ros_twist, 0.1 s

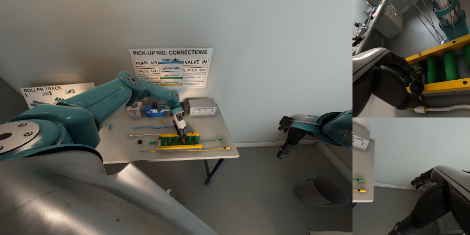R 459 -115 347, 0 0 -100, 100 0 0, 96, tips 15 -12 123, 21 106 124, 4 106 125. L 465 278 72, 0 0 -100, 38 93 1, 34, tips 15 -22 124, 24 -71 125, 6 -71 125. Base. Head 35 47. Camera 102 46 668, 56 39 -73, 57 -82 0

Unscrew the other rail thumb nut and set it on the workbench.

right_twist: {linear: {x: 0.000, y: 0.000, z: 0.000}, angular: {x: 0.00, y: 0.00, z: 0.00}}
right_gripper: {position: 0.096}
right_thumb: {thumb_x: 0.000, thumb_y: 0.000, thumb_z: 0.000}
right_index: {index_x: 0.000, index_y: 0.000, index_z: 0.000}
right_middle: {middle_x: 0.000, middle_y: 0.000, middle_z: 0.000}
left_twist: {linear: {x: 0.000, y: 0.000, z: 0.000}, angular: {x: 0.00, y: 0.00, z: 0.00}}
left_gripper: {position: 0.027}
left_thumb: {thumb_x: -0.002, thumb_y: -0.066, thumb_z: 0.007}
left_index: {index_x: 0.000, index_y: 0.034, index_z: 0.000}
left_middle: {middle_x: 0.000, middle_y: 0.036, middle_z: 0.000}
cmd_vel: {linear: {x: 0.000, y: 0.000}, angular: {z: 0.00}}
head: {pan: 0.00, tilt: 0.00}
